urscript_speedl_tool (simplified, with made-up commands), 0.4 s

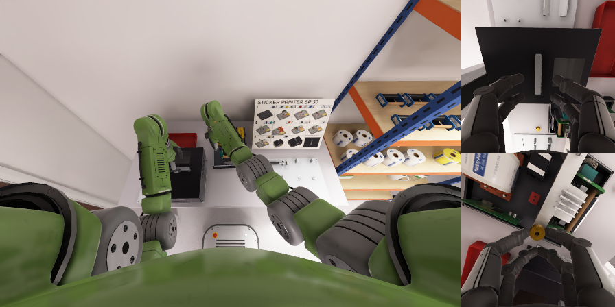R -75 711 458, 0 100 0, 51 0 -86, 19, tips 19 -18 147, 18 17 147, -18 5 146, -18 -6 146. L -253 636 313, 0 100 0, 0 0 100, 46, tips 18 31 147, 18 -31 146, -18 -31 147, -18 31 146. Base. Head 0 60. Camera 824, 0 87 50, 100 0 0

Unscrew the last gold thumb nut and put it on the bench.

right: speedl(in_tool([0.002, 0.014, 0.000, 0.00, 0.00, -0.72]), a=5)
right: rq_move(246)
right: set_thumb([0.000, 0.000, 0.000])
right: set_index([0.000, 0.000, 0.000])
right: set_middle([0.000, 0.000, 0.000])
right: set_ring([0.000, 0.000, 0.000])
left: speedl(in_tool([0.000, 0.000, 0.000, 0.00, 0.00, 0.00]), a=5)
left: rq_move(161)
left: set_thumb([0.000, 0.000, 0.000])
left: set_index([0.000, 0.000, 0.000])
left: set_middle([0.000, 0.000, 0.000])
left: set_ring([0.000, 0.000, 0.000])
set_base([0.000, 0.000, 0.000])
set_head([0.00, 0.00])
